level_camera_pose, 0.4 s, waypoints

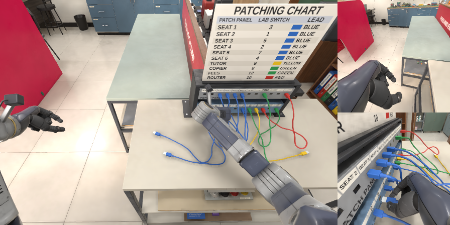R 242 591 548, 0 77 64, 100 2 -3, 3, tips 15 33 124, 17 57 126, 7 46 63, -10 43 56, -22 42 50. L -369 430 344, 45 85 28, 53 0 -84, 15, tips 15 -26 124, 15 -68 126, 6 -43 74, -10 -40 66, -21 -39 60. Base. Head 0 47. Camera 1493, 0 73 68, 100 0 0
R560648387500577564600502497003t500500500i500500500m500500500r500500500l500500500 L408608336545585528553500416015t500500500i500500500m500500500r500500500l500500500 B500500500 E500500

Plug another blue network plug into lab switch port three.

R560649388500577564600503497000t501514496i502486495m500499501 L408608336545585528553500415015i500501500r499500500 E499500
